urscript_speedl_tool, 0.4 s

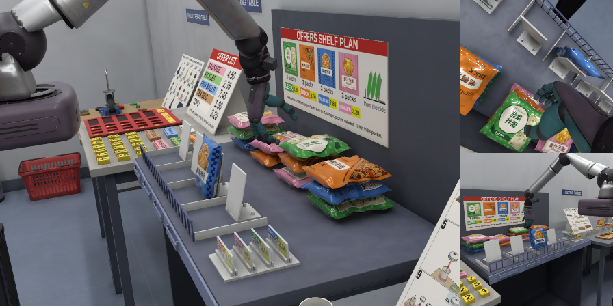R 105 372 1372, 67 71 22, -67 71 -22, 60, tips 15 9 125, 21 84 125, 4 84 125, -13 84 121, -28 87 109. Base. Camera 527, -3 30 95, 100 8 0

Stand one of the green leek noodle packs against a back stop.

speedl(in_tool([0.000, 0.002, 0.100, 0.01, 0.01, -0.01]), a=5)
rq_move(94)
set_thumb([0.000, 0.000, 0.000])
set_index([0.000, 0.000, 0.000])
set_middle([0.000, 0.000, 0.000])
set_ring([0.000, 0.000, 0.000])
set_little([0.000, 0.000, 0.000])
set_base([0.000, 0.000, 0.000])
